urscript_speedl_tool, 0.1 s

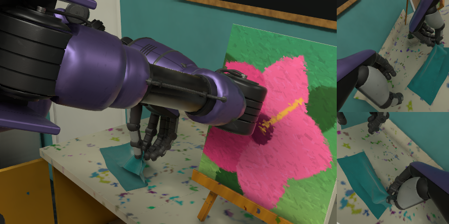R -93 723 1565, -17 97 -15, 73 22 64, 0, tips 26 69 218, 37 92 220, 6 87 219, -22 88 212, -49 91 191. L -171 648 1851, 1 100 0, -99 1 14, 70, tips 26 -34 217, 37 -130 220, 7 -130 219, -22 -131 213, -48 -135 191. Camera 824, -1 36 93, 100 2 0

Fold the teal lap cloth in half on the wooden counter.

speedl(in_tool([0.011, 0.014, -0.022, 0.12, 0.00, 0.00]), a=5) # right
rq_move(255) # right
set_thumb([0.000, 0.000, 0.000]) # right
set_index([0.000, 0.000, 0.000]) # right
set_middle([0.000, 0.000, 0.000]) # right
set_ring([0.000, 0.000, 0.000]) # right
set_little([0.000, 0.000, 0.000]) # right
speedl(in_tool([0.000, 0.000, 0.000, 0.00, 0.00, 0.00]), a=5) # left
rq_move(149) # left
set_thumb([0.000, 0.000, 0.000]) # left
set_index([0.000, 0.000, 0.000]) # left
set_middle([0.000, 0.000, 0.000]) # left
set_ring([0.000, 0.000, 0.000]) # left
set_little([0.000, 0.000, 0.000]) # left
